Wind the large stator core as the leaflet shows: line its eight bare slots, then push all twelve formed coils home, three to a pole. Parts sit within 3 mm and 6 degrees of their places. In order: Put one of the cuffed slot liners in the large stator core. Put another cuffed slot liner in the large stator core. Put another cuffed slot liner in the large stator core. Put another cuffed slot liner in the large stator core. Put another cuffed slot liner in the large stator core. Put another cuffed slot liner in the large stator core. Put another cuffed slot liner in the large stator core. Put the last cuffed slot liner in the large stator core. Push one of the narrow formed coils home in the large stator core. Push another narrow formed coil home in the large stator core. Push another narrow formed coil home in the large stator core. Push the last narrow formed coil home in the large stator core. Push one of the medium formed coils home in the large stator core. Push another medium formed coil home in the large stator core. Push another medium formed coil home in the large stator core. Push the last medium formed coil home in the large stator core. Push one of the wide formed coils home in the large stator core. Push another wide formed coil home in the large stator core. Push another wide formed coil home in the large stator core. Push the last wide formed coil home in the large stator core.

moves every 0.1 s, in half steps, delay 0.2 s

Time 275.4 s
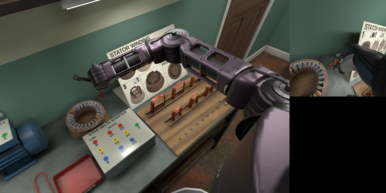C548 R446626376466594501515504599000t513530604i514545605m506537558r492534551l482534547e521569366

R455528497495518501500
R476532497
R492532498e477488477
R501520498
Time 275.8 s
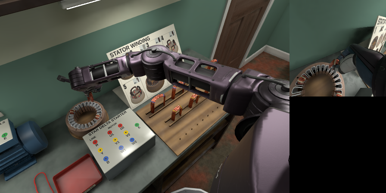C548 R432632377466594502533510594000t513530604i514545605m506537558r492534551l482534547e506575353

hold
hold
hold
hold
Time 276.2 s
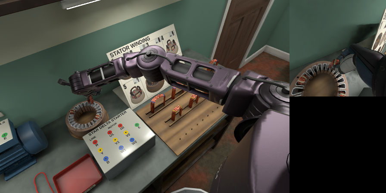C548 R431636377466594502533511594000t513530604i514545605m506537558r492534551l482534547e503573350

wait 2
Rt502504499
hold
R502498497
hold
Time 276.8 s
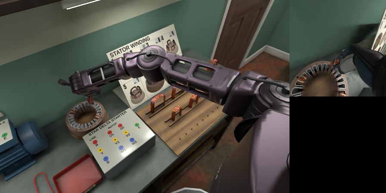C548 R431636377466594501533510594000t513530604i514545605m506537558r492534551l482534547e503574350

hold
hold
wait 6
R498498499500502496500
R495500501498502492500
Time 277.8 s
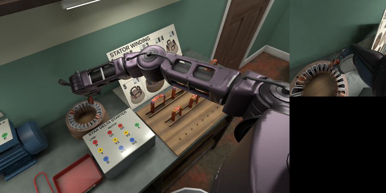C548 R431636377466594501533510594000t514530604i514545605m506537558r492534551l482534547e503573350

R493502500497502489500
R494502499496502491500t500504499
R497502498
R501500498499500497500
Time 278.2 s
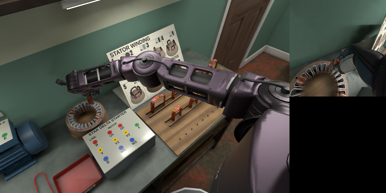C548 R430636377472596500535510593000t514530604i514545605m506537558r492534551l482534547e500575346

hold
R501498498
hold
hold
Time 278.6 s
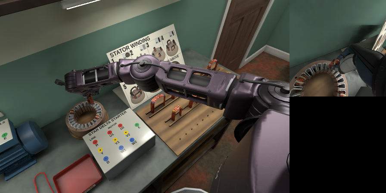C548 R430637377474597499535510593000t513530604i514545605m506537558r492534551l482534547e498577343

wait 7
R502498497
R503500495500498500500
R502502497
R501504498500498500500
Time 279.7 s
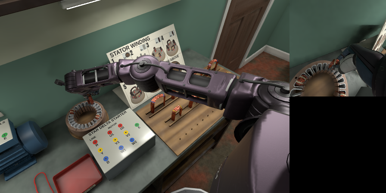C548 R430637377474597499535510593000t513530604i514545605m506537558r492534551l482534547e498577343

R501506498
R502504497500498500500
R500504496
R499504497
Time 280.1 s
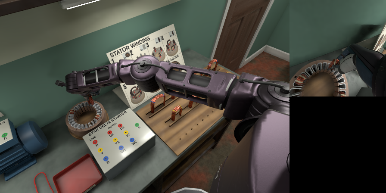C548 R430638377474597499534510593000t513530604i514545605m506537558r492534551l482534547e498577343

R502506497
R502506497
R501508498
R501510498
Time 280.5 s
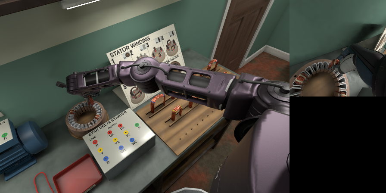C548 R430639377474597499533510594000t513530604i514545605m506537558r492534551l482534547e498578343

R500510496
R502508497
R501508498
R501510498
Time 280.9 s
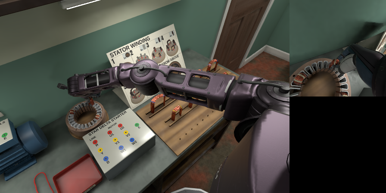C548 R430642377474597499533510594000t513530604i514545605m506537558r492534551l482534547e498580341

R500510496
R502510497502500501500
R502510497
hold
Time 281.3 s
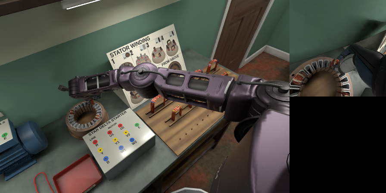C548 R430644377474597499534510594000t513530604i514545605m506537558r492534551l482534547e497582340

hold
R499498497
hold
hold
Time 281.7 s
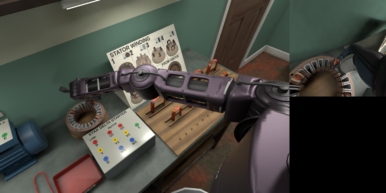C548 R430646377474596499533510594000t513530604i514545605m506537558r492534551l482534547e497583340

hold
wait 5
Rt500502500i500498500
Rt500501500i500499500
Rt500499500i500501500
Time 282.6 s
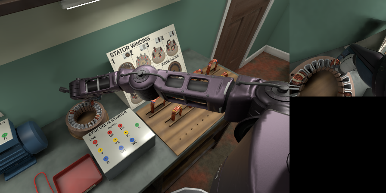C548 R430646377474596499533510594000t513530604i514545605m506537558r492534551l482534547e497583339

Rt500497500i499503500
Rt500493500i499509500m500500501
Rt500488500i499514499m500500502r500500502l500500501
Rt500488500i499514499
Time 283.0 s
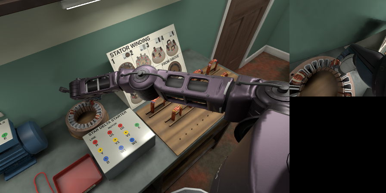C548 R430646377474596499533510594002t513528604i513547605m506537557r492534551l482534547e497583339

Rt500494500i500509499m500500502l500500501
Rt500501500i500502500m500500502r500500502l500500501
Ri500498501m500500503r500500502l501499502
hold
